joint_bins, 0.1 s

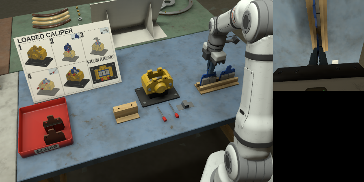R joints 64 20 108 0 53 -108, 275 -436 921, 0 0 -100, -69 72 0, 4. Torso joints 405. Base. Camera 162 482 1661, 34 -63 -70, -90 -44 -4

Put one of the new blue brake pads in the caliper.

128 125 123 128 136 128 1 128 128 128 128
